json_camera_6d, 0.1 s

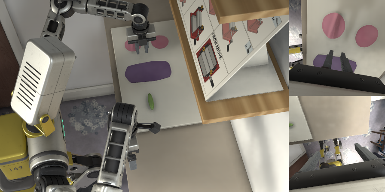R -49 167 1353, 3 56 83, 23 80 -55, 110. L -10 -189 1788, 4 56 83, 99 -16 7, 24. Base. Camera 2274, -3 -56 -83
{"right": {"position": [-0.049, 0.167, 1.353], "rotation": [0.972, -0.208, 0.108, 0.233, 0.802, -0.550], "gripper": 0.110}, "left": {"position": [-0.010, -0.189, 1.788], "rotation": [-0.167, -0.811, 0.561, 0.985, -0.158, 0.066], "gripper": 0.024}, "base": [0.000, 0.000, 0.000]}

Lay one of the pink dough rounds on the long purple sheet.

{"right": {"position": [-0.048, 0.167, 1.353], "rotation": [0.972, -0.208, 0.107, 0.232, 0.802, -0.550], "gripper": 0.110}, "left": {"position": [-0.022, -0.207, 1.800], "rotation": [-0.168, -0.816, 0.553, 0.985, -0.156, 0.068], "gripper": 0.029}, "base": [0.000, 0.000, 0.000]}
